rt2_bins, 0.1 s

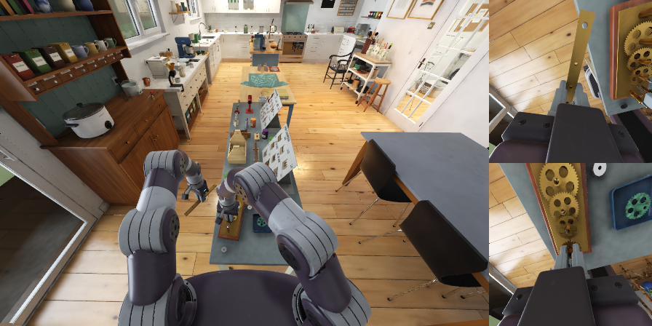R 416 75 109, 0 0 -100, -16 -99 0, 11. L 518 233 123, 0 0 -100, -55 -83 0, 18. Base. Camera 26 2 868, 72 0 -70, 0 -100 0

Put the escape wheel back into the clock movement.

0 128 128 127 128 128 128 238 128 128 128 128 128 128 236 128 128 128
